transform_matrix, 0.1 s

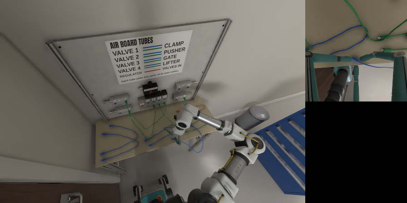R 445 -265 24, 3 3 -100, -59 -81 -4, 24, tips 0 -18 167, 16 9 167, -16 10 168. Base. Head -16 53. Camera 214 -29 868, 57 -17 -80, -28 -96 0
matrix: 0.808 -0.589 0.029 0.445 -0.589 -0.807 0.031 -0.265 0.005 -0.043 -0.999 0.024; gripper: 0.024; thumb: 0.000 -0.018 0.167; index: 0.016 0.009 0.167; middle: -0.016 0.010 0.168
base: 0.000 0.000 0.000
head: -0.287 0.930

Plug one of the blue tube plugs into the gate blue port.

matrix: 0.707 -0.699 0.107 0.449 -0.707 -0.700 0.098 -0.303 0.006 -0.145 -0.989 0.044; index: 0.015 0.008 0.167; middle: -0.016 0.010 0.167
head: -0.288 0.931
